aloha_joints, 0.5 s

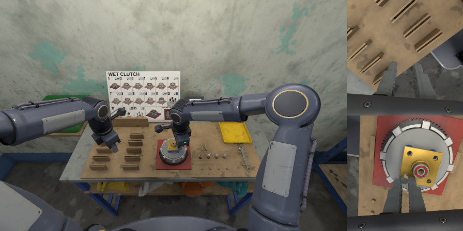R joints -3 46 32 98 -47 62 -46, 448 -32 114, 0 0 -100, 97 26 0, 9. L joints 23 19 28 109 -34 60 -22, 413 246 164, 0 0 -100, -71 -70 0, 24. Torso joints 588. Base. Camera 54 0 723, 70 -1 -72, -1 -100 0
[0.400, 0.334, 0.494, 1.910, -0.595, 1.046, -0.389, 0.22, -0.056, 0.803, 0.555, 1.706, -0.812, 1.078, -0.805, 0.08, 0.588, 0.000, 0.000, 0.000]

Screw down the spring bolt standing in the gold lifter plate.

[0.400, 0.335, 0.494, 1.909, -0.595, 1.047, -0.389, 0.22, -0.197, 0.751, 0.358, 1.723, -0.674, 0.993, -0.009, 0.00, 0.587, 0.000, 0.000, 0.000]
